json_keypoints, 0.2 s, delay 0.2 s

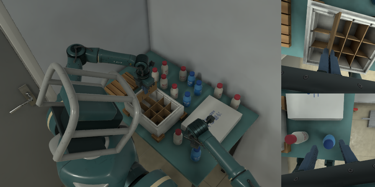R 414 -131 931, 25 7 -97, 27 -96 0, 52. L 456 257 945, 0 0 -100, 0 -100 0, 2. Base. Camera -46 -377 1883, 39 52 -76, 73 -68 -9
{"right": {"points": [383.8, -139.5, 1047.2, 404.2, -96.6, 931.2, 424.0, -166.3, 931.5]}, "left": {"points": [456.0, 257.2, 1064.6, 456.0, 246.1, 944.7, 455.9, 267.8, 944.6]}, "base": [0.0, 0.0, 0.000]}

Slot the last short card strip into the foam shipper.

{"right": {"points": [383.7, -139.8, 1047.2, 404.1, -96.8, 931.2, 423.9, -166.5, 931.5]}, "left": {"points": [456.3, 258.0, 1053.3, 456.4, 247.6, 933.3, 456.2, 267.6, 933.3]}, "base": [-0.1, 0.2, 0.000]}
